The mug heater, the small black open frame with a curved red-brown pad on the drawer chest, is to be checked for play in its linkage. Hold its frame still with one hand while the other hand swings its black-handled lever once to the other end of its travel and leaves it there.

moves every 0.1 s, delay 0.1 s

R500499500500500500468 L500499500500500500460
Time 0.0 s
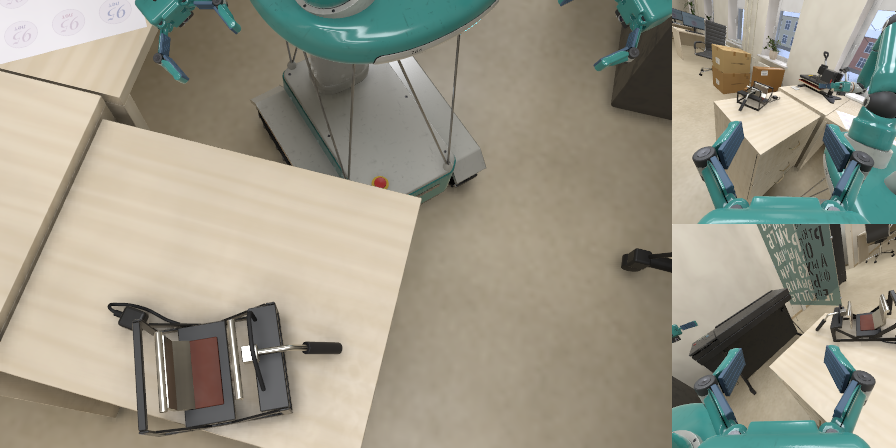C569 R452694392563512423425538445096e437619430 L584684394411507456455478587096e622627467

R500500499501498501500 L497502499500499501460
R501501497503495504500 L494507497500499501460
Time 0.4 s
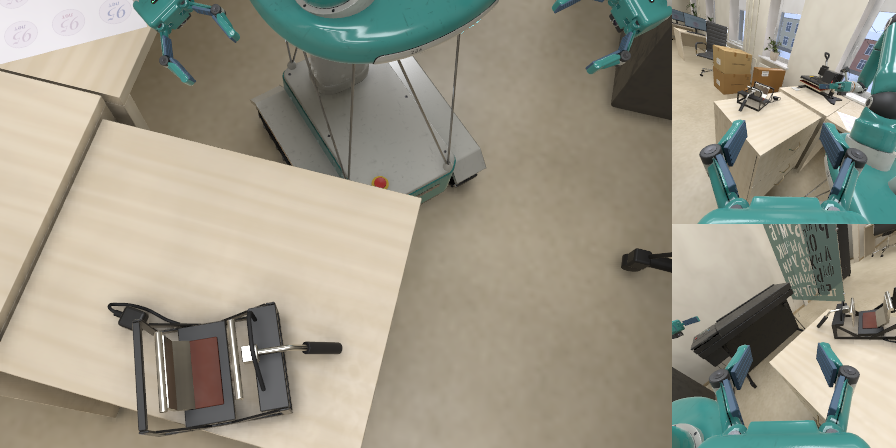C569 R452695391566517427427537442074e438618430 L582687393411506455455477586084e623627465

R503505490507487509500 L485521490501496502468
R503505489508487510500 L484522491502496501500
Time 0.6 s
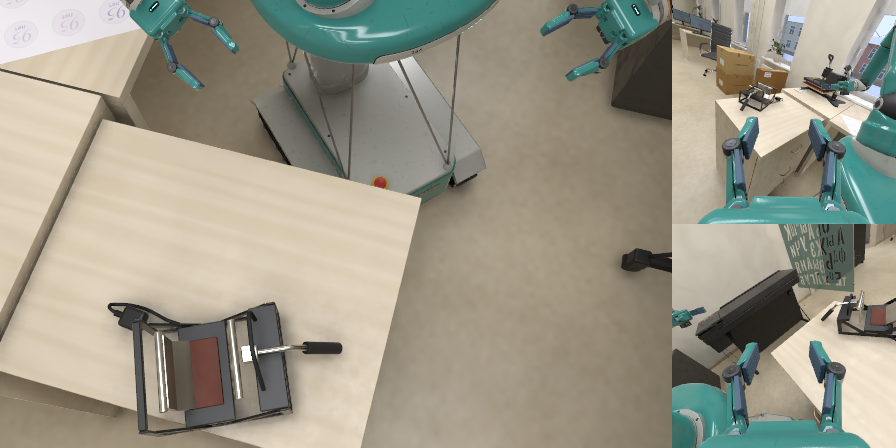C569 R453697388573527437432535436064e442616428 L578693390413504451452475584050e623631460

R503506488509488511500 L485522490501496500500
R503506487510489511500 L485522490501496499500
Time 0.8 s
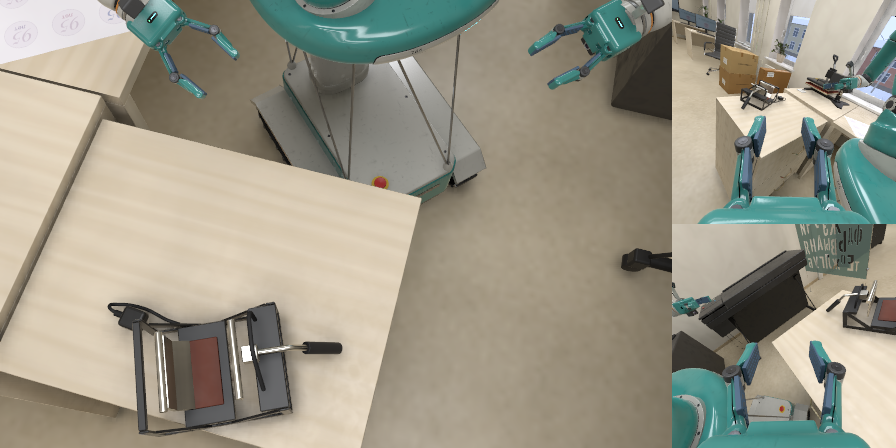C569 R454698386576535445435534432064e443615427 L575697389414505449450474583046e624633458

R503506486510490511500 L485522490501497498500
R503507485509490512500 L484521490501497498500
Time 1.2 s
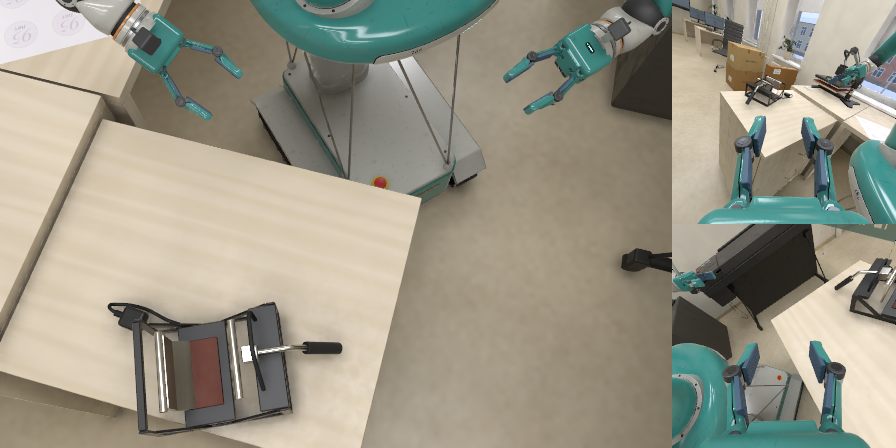C569 R455701379575555464440534427064e448613425 L569707384416507445446474580046e623638450

R504510480510495515500 L485522490501498496500
R504510478509497515500 L484522490501498495500
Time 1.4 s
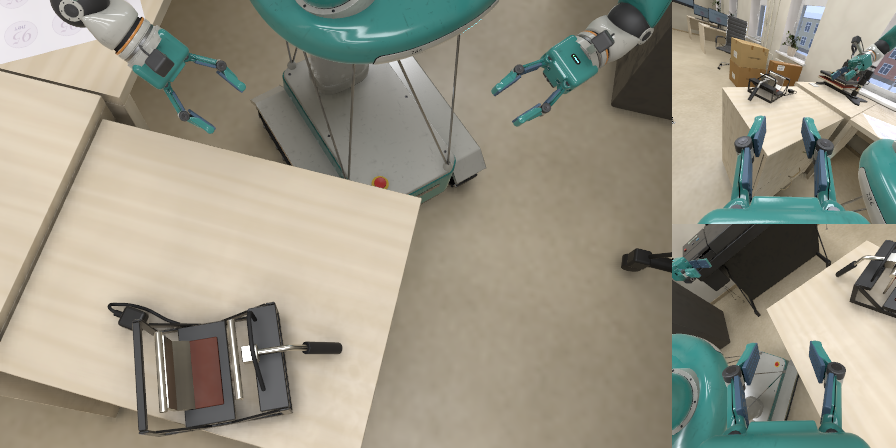C569 R456704375570566472440533427064e450612424 L565712382418510444443475579046e621641446

R504511476508499516500 L484521490500498494500
R504512474506502517500 L484521490500498494500
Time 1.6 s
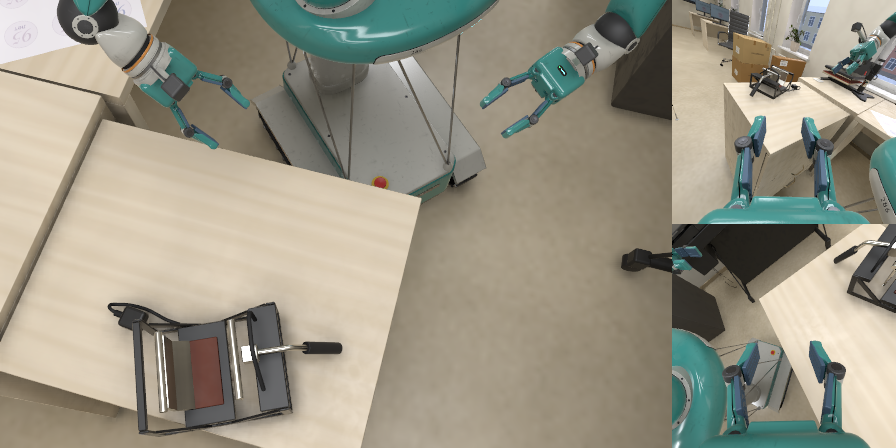C569 R457707368560578479437530428064e452612422 L561719379419514443441478578046e619645441

R505512471504505517500 L485521489500499494500
R506513469503507517500 L484521489500499493500
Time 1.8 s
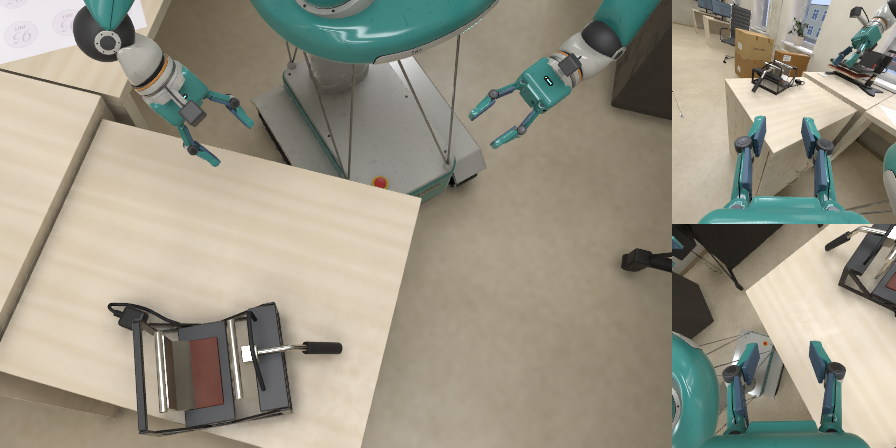C569 R458710363551584481433525431064e453612422 L558722377420517442440480577046e618646439

R505515468500509516500 L484521489499499492500
R505515467497511514500 L483521490499500492500
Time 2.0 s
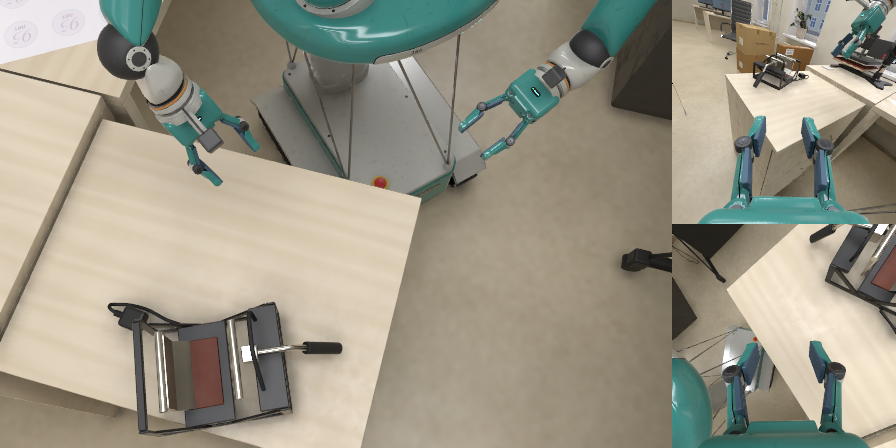C569 R460714354536591479424515436064e454613418 L554729374422522442438485577046e613650433

R506516466495513512500 L484520489499500492500
R506517465493514510500 L484520489499500492500
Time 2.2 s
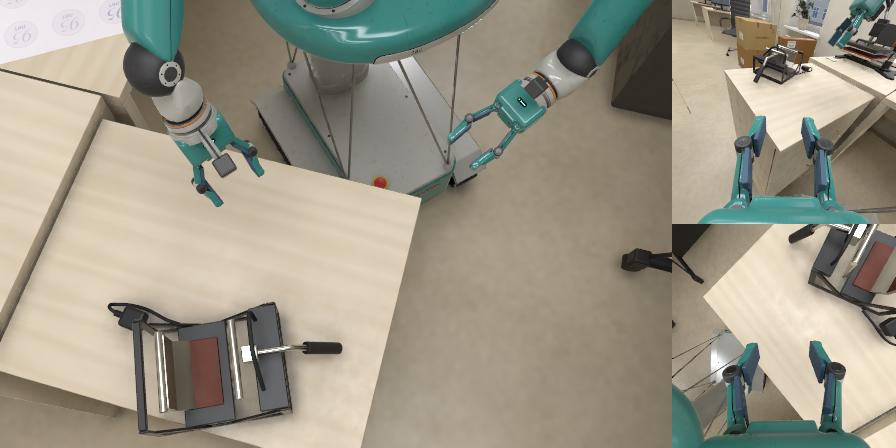C569 R461717348527593475419507441064e454613416 L551732372423525442438488577046e612651432

R506517466491515506500 L483520488498500492500
R506517466490515503500 L483520488498500491500
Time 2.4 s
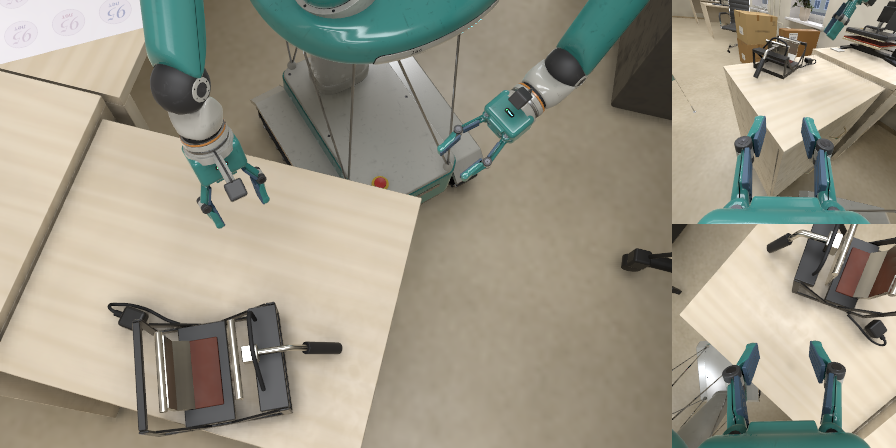C569 R462721340518593467413499450064e455615412 L547737369424529442437492578046e608653428

R506518468489515500500 L483519488498500491500
R506519470488515497500 L483518488498501491500
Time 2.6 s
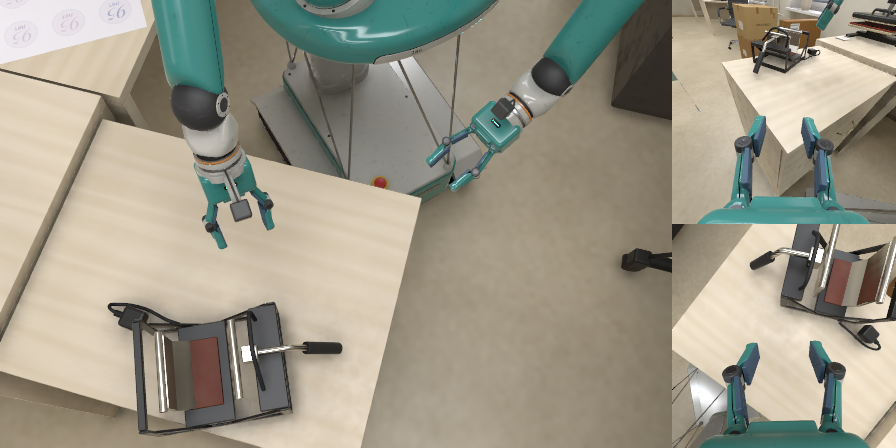C569 R464725332512590458408494460064e456618406 L543742366426533441437498578046e604656425

R504519474489513495500 L483516488497501491500
R503517479491511494500 L485513489497501492500
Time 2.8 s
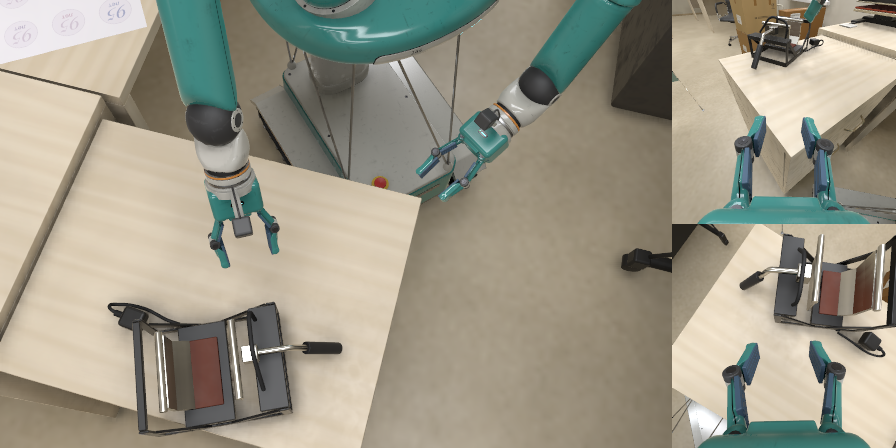C569 R465729326510586449404494471064e456621401 L540746363428537441438504578046e600658422

R503514485493508493500 L488510491498501494500
R501511490495506494500 L491506493498500495500
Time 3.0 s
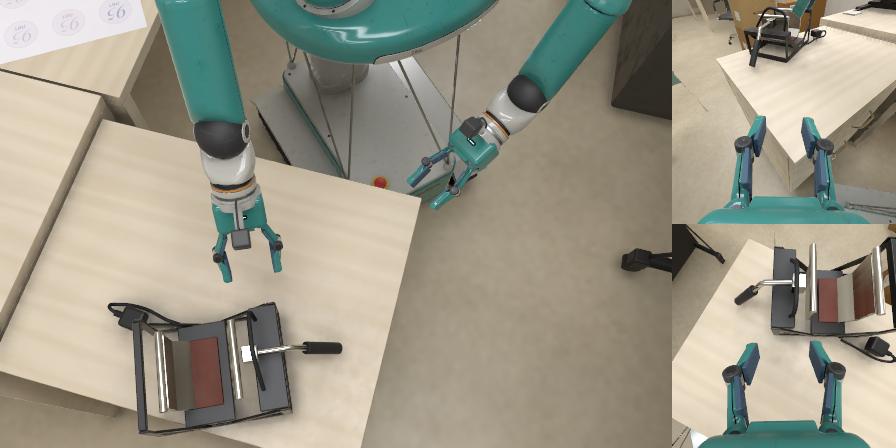C569 R466733321510582443402497478064e456625396 L536749361430540441439509579046e596660420

R500506495497504497500 L494503496498500497500
R499502499498502499500 L497500499
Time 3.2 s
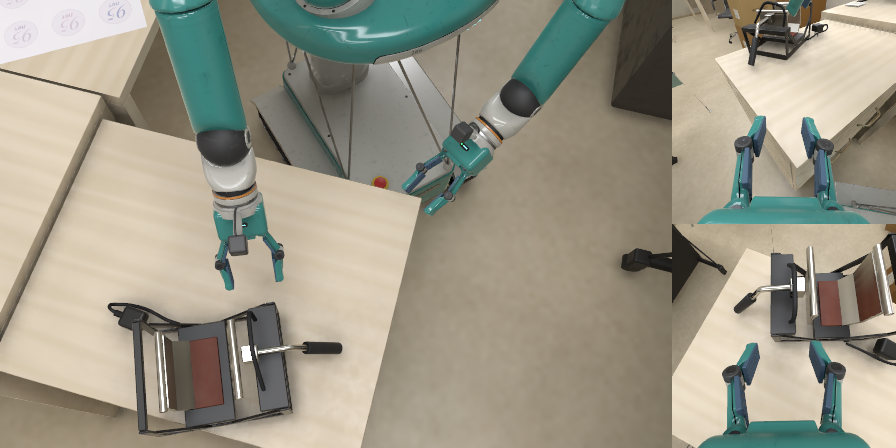C569 R466735319511579440402500482064e455628393 L535751359431541441440512579046e593661419

hold
hold
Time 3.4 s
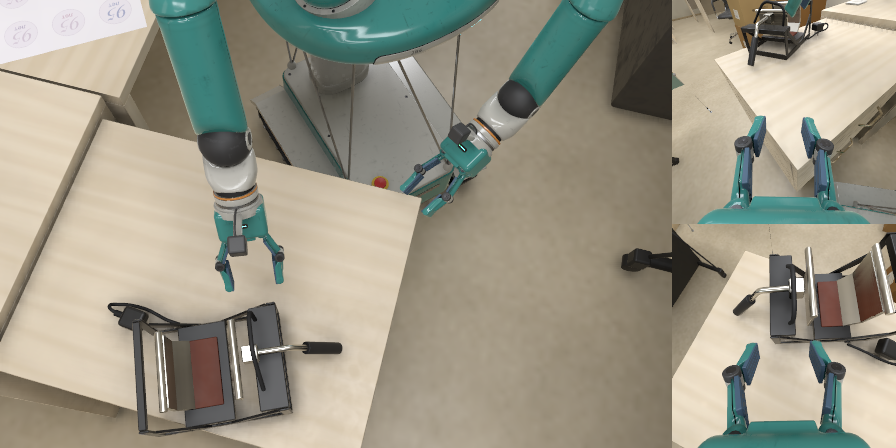C569 R466735319510579439401500483064e455629393 L534751359431541441440513579046e593661418

hold
hold
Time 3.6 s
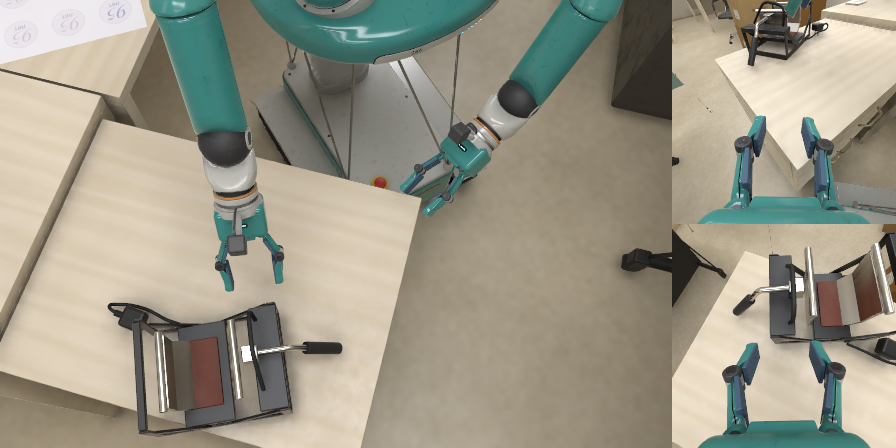C569 R466735319510579439401500483064e455629393 L534751359431541441440513579046e593661418

hold
R500497501 L500498500
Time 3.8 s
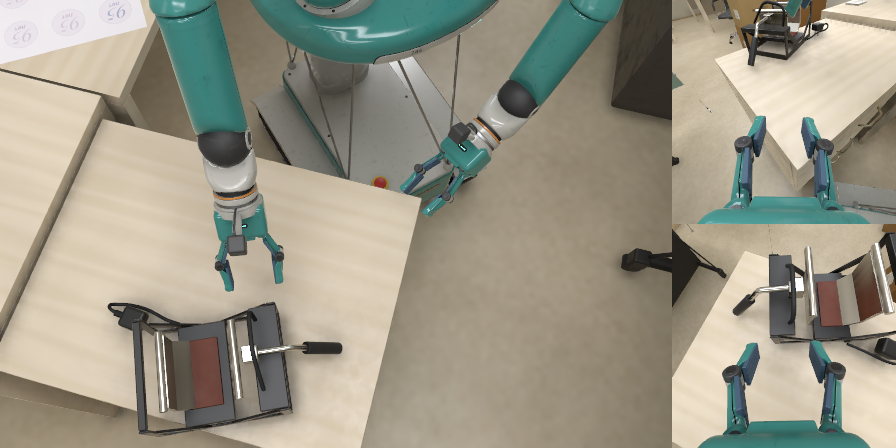C569 R466735319510579439401500483064e455629393 L534751359431541441440513579046e593661418

hold
L500498501
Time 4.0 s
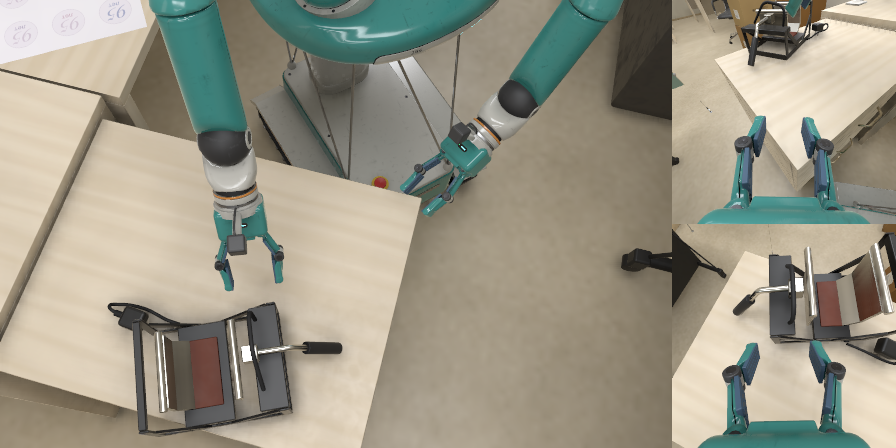C569 R466735319510579439401500483064e455628393 L534751359431541441440512579046e593661419

L500498501
R499499500
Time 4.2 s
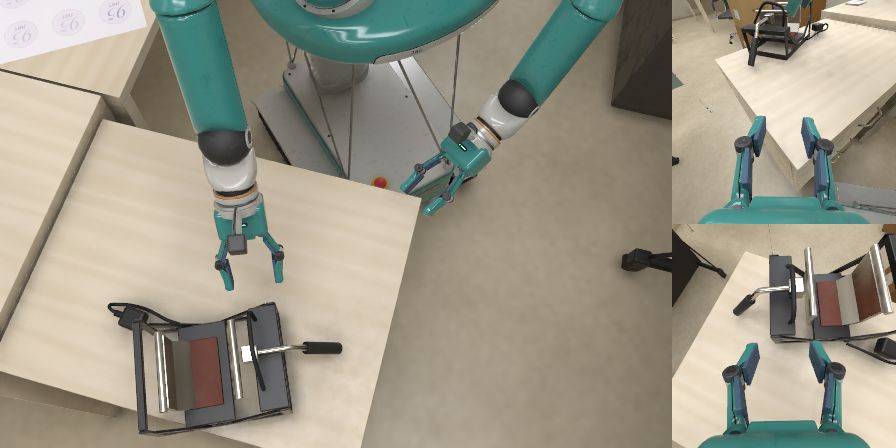C569 R466735319510579439401500483064e455628393 L534750359431541441440513579046e593661419

R500501499
R502508494
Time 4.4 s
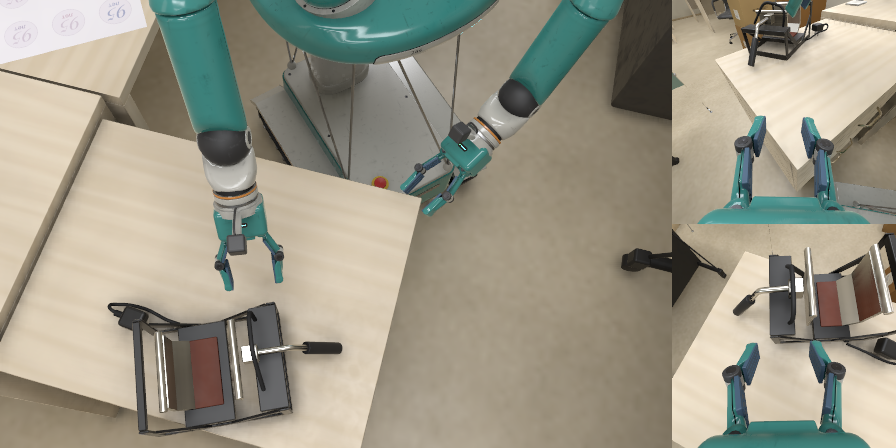C569 R466735319510579439401500483064e455629392 L534750359431541441440513579046e593661419

R503515488
R503519485
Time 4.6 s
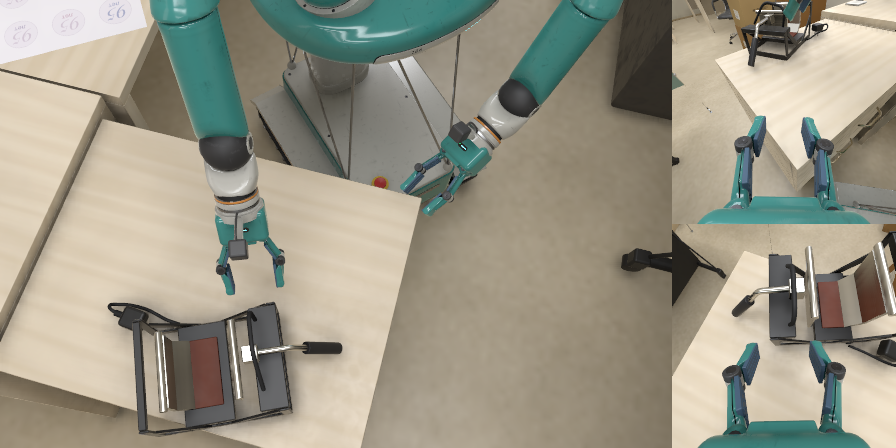C569 R467739316510579439401500483064e455632389 L534750359431541441440513579046e593661419

R503519485
R503517487
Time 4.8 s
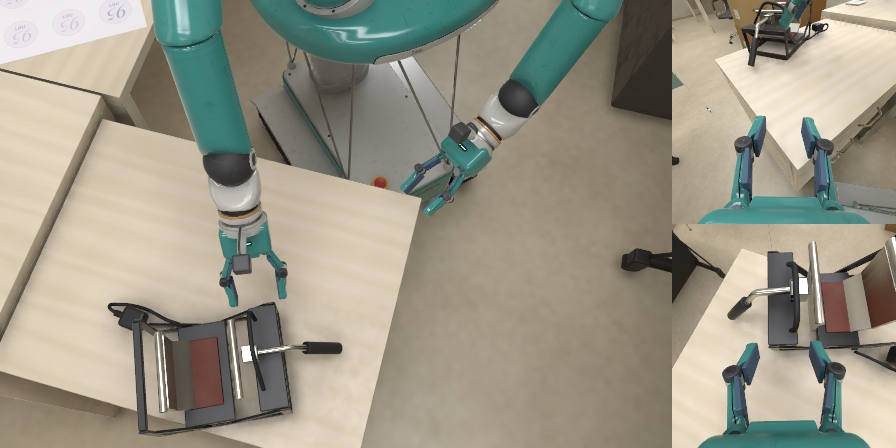C569 R467742313510579439401500483064e455634387 L534750359431541441440513579046e593661419

R502513490
R500508493
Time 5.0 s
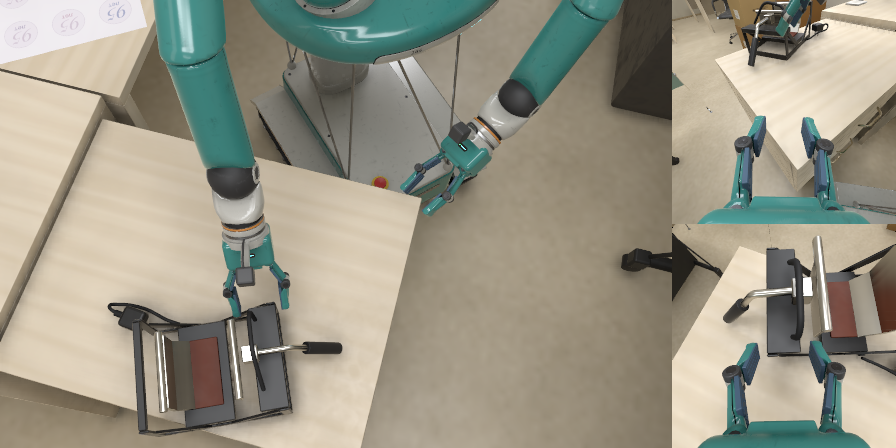C569 R468746310510579439401500483064e456638384 L534750359431541441440513579046e593661419

R500505496
hold
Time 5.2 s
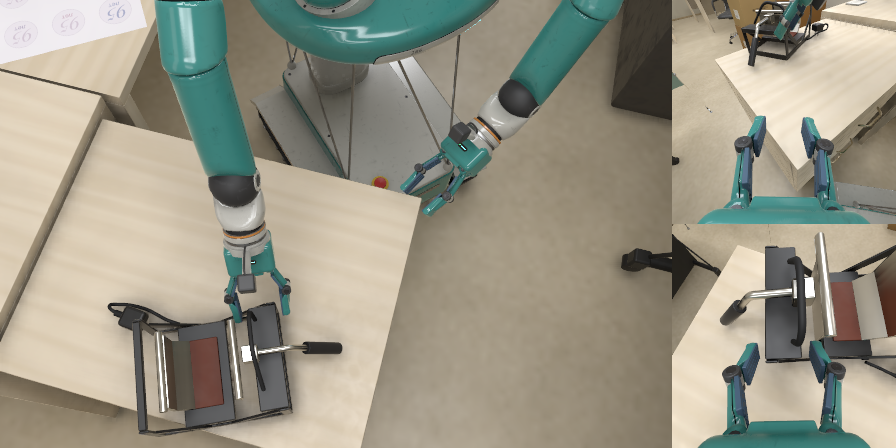C569 R468748309510579439401500483064e456640382 L534750359431541441440513579046e593661419

R500499500
R500499500500500500460
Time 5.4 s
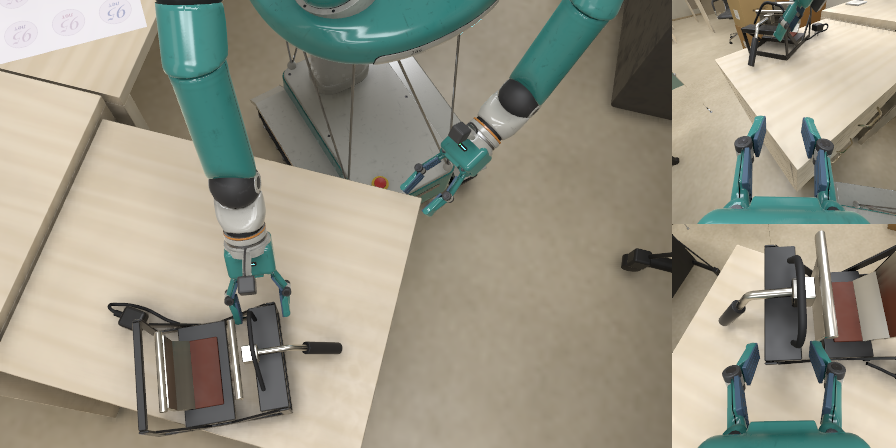C569 R468749309510579439401500483064e456641381 L534750359431541441440513579046e593661419

R500499500500500500460
R500499501500500500460
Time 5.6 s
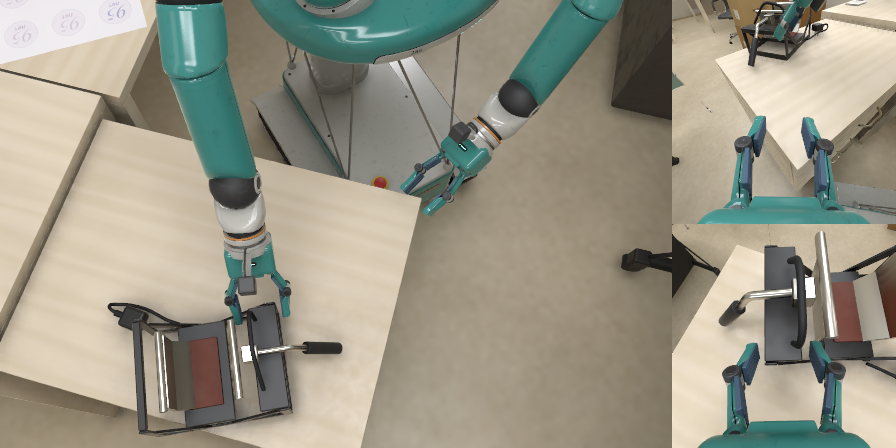C569 R468749308510579439401500483062e456641381 L534750359431541441440513579046e593661419

R500498501500500500460
R499498501500500500460
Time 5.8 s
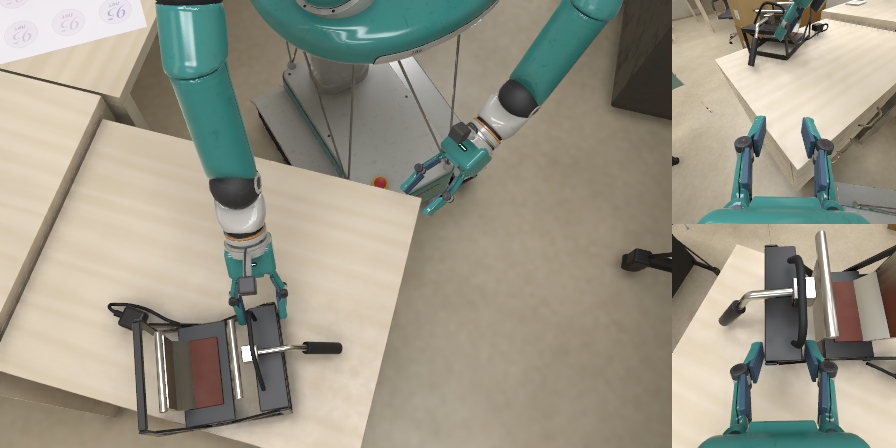C569 R468749309510579439401500483046e456641381 L534750359431541441440513579046e593661419

R499498500500500500460
R499498500500500500490
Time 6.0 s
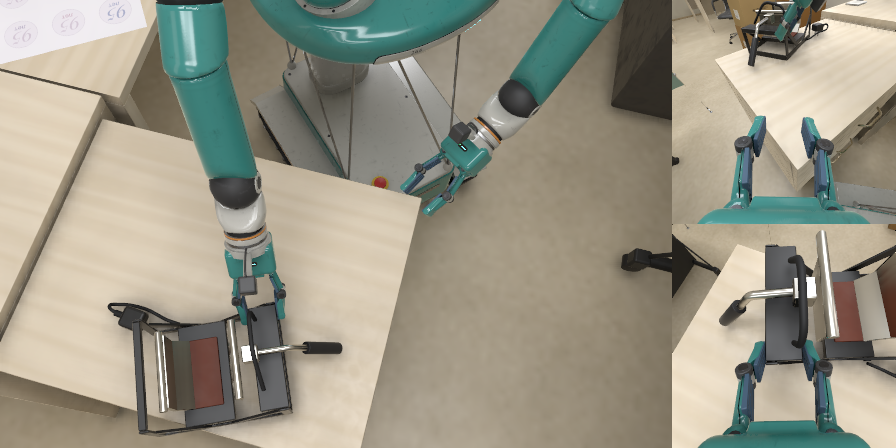C569 R469749309510579439401500483045e456641381 L534750359431541441440512579046e593661419

R499498500500500500490
R499498500500500500490
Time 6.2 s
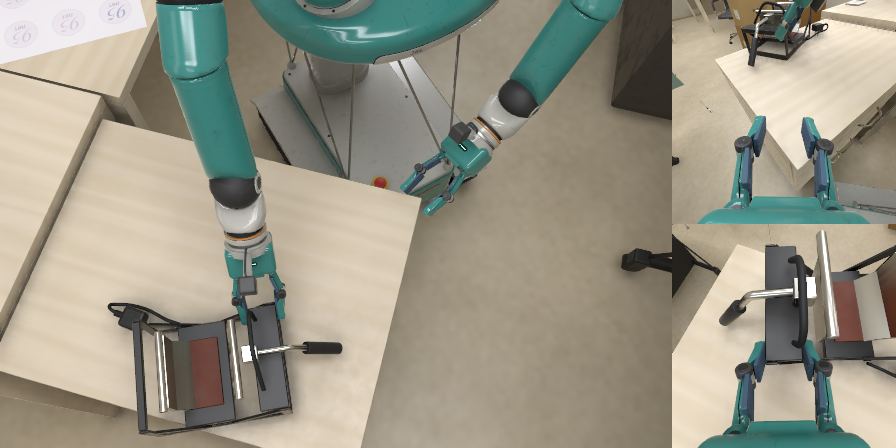C569 R468749309510579439401500483045e456641381 L534750359431541441440513579046e593661419

hold
hold
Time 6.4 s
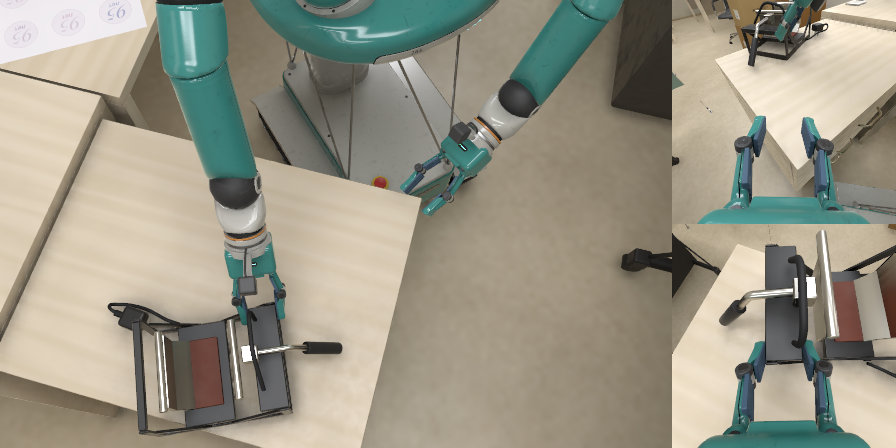C569 R468749309510579440401500483045e456641381 L534750359431541441440513579046e593661419

hold
hold
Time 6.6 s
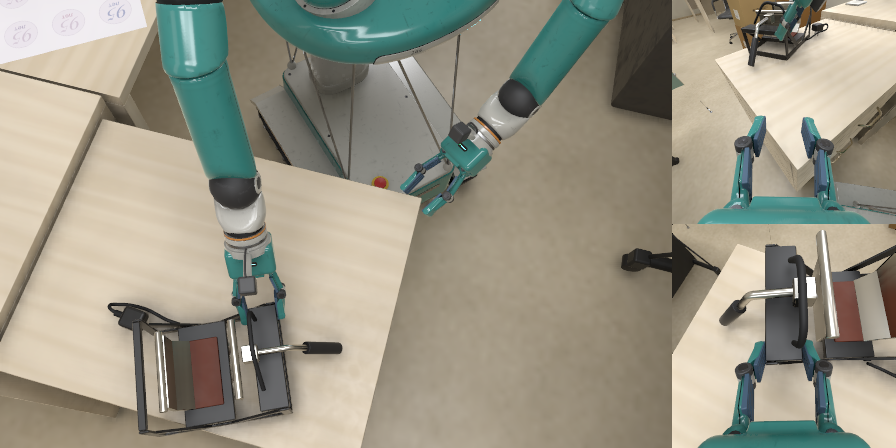C569 R468749309510579440401500483045e456641381 L534750359431541441440513579046e593661419

R503498507500499500500
R507498514500497500500
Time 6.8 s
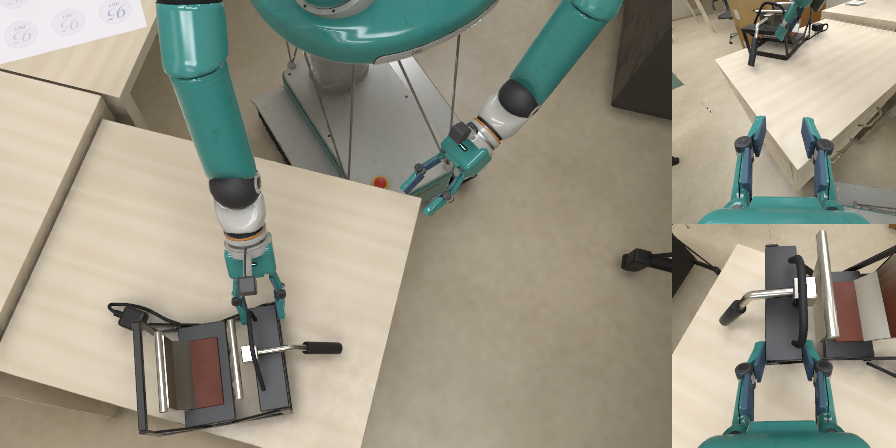C569 R469749309511579439401500483045e456641381 L534751359431541441440512579046e593661419

R514498525500495500500
R520498534501493500500
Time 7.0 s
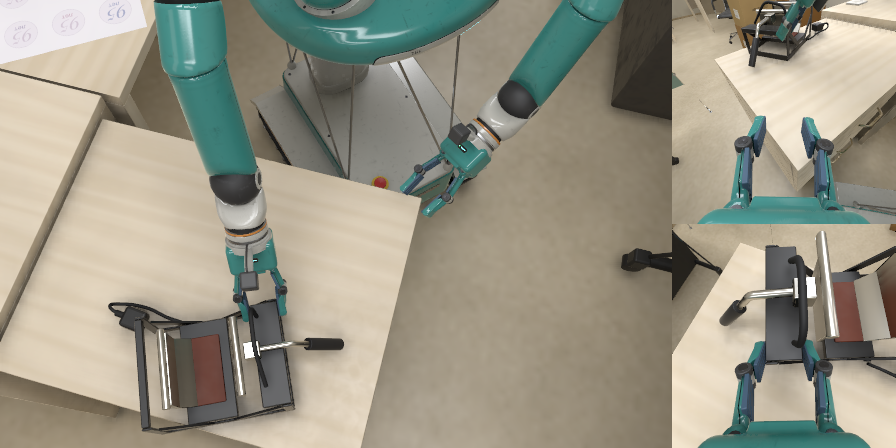C569 R469749311512579439402500481045e456640382 L534751359431542441440512579046e593661419

R522498537501491500500
R521498535501491500500
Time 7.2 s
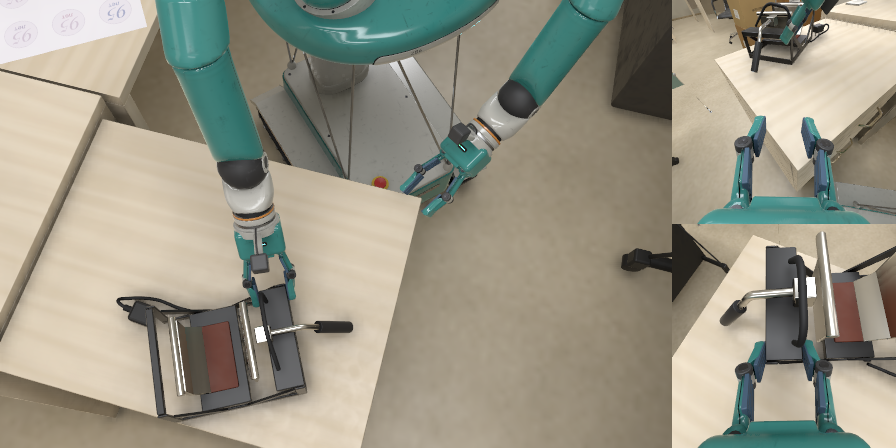C569 R473749318514578440403500477045e456638383 L534750359431541441440512579046e593661419

R522499536500491500500
R523499537501490500500
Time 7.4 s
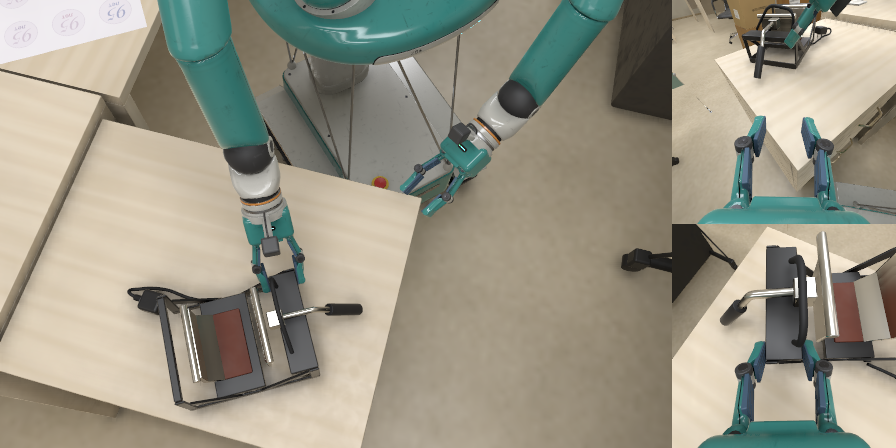C569 R477749324518578440404500472045e456637385 L534751359431542441440512579046e593661419

R523498537501490500500
R523498537501490501500
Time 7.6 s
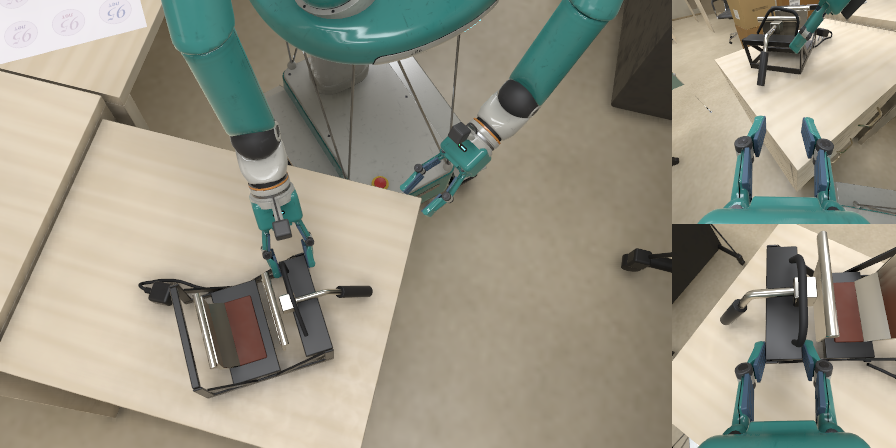C569 R482749333521578441406500466045e456635386 L534750359431541441440512579046e593661419

R522498536501490501500
R522499536501490500500
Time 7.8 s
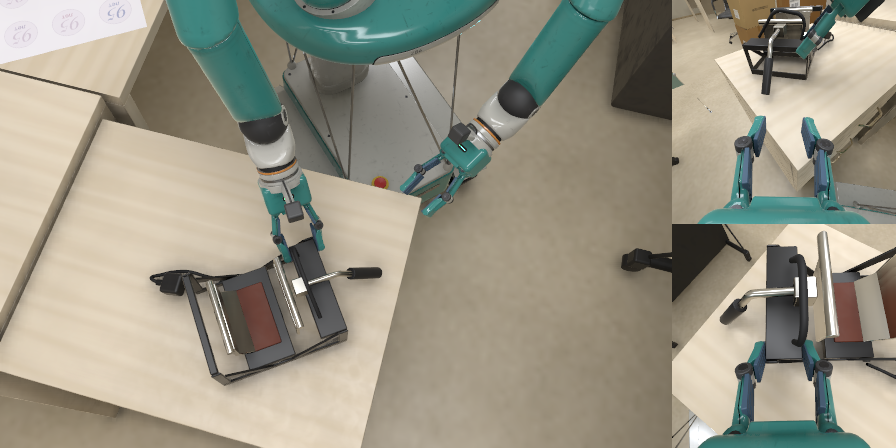C569 R485749338523578442407500463045e457634387 L534751359431542441440512579046e593661419

R520498533500490500500
R518498529501491500500
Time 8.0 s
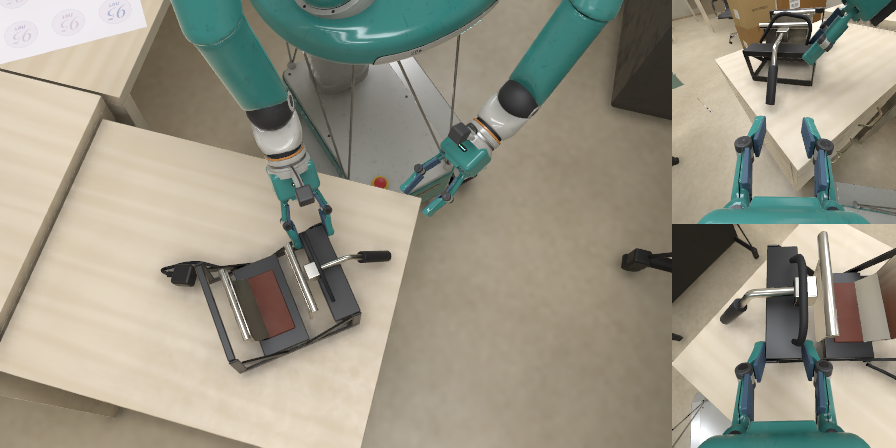C569 R489749344526578443409500458045e457634387 L534751359431542441440512579046e593661419

R514498521502492501500
R512498520501492501500
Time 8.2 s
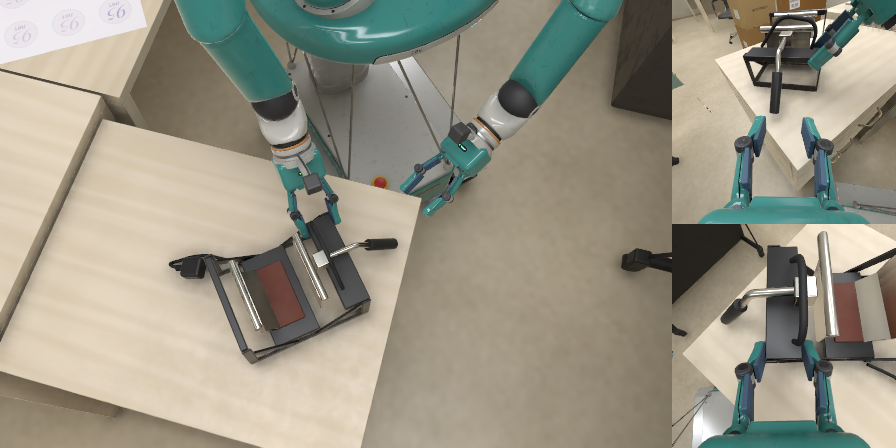C569 R492748349528578445411500455045e458633387 L534750359431542441440512579046e593661419

R508499513
hold
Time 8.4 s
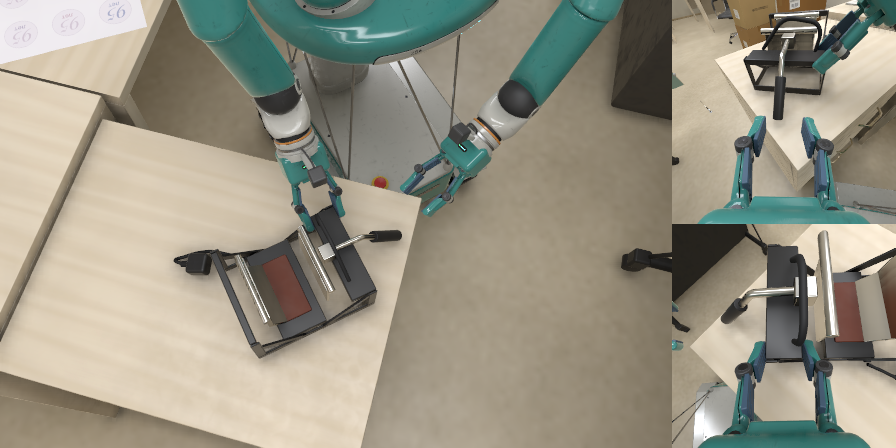C569 R493748351529578445411501454045e458633387 L534750359431541441440512579046e593661419

hold
hold
